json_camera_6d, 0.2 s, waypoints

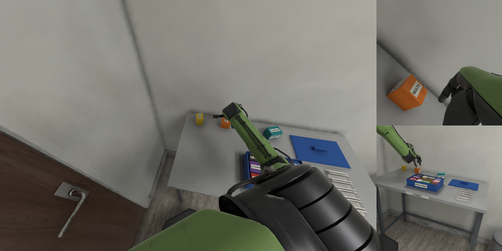R 272 -21 808, 31 63 72, 29 -78 56, 35, tips 15 12 125, 15 81 126, 6 44 74, -10 40 66. Base. Head -25 52. Camera 733, 0 -61 -79
{"arm": {"position": [0.272, -0.021, 0.808], "rotation": [-0.905, -0.041, 0.423, 0.295, -0.778, 0.555], "gripper": 0.035, "thumb": [0.015, 0.012, 0.125], "index": [0.015, 0.081, 0.126], "middle": [0.006, 0.044, 0.074], "ring": [-0.010, 0.040, 0.066]}, "base": [0.000, 0.000, 0.000], "head": [-0.438, 0.909]}

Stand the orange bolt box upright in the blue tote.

{"arm": {"position": [0.251, -0.057, 0.833], "rotation": [-0.924, -0.053, 0.379, 0.283, -0.761, 0.584], "gripper": 0.035, "thumb": [0.015, 0.012, 0.125], "index": [0.015, 0.082, 0.126], "middle": [0.006, 0.044, 0.074], "ring": [-0.010, 0.040, 0.066]}, "base": [0.000, 0.000, 0.001], "head": [-0.437, 0.909]}
